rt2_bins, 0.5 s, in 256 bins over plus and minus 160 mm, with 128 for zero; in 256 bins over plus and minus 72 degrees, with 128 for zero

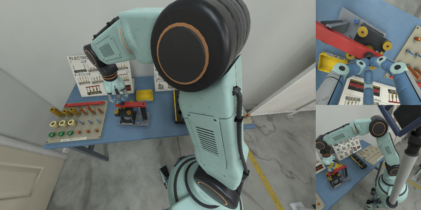R 443 219 1077, -1 1 -100, 45 89 0, 10, tips 0 -6 147, 9 6 147, -19 11 146. Base. Head -24 54. Camera 39 180 1520, 53 -24 -81, -41 -91 0

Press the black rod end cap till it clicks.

0 128 128 123 128 128 128 255 128 139 122 115 120 119 142 120 121 128 128 128 128 128
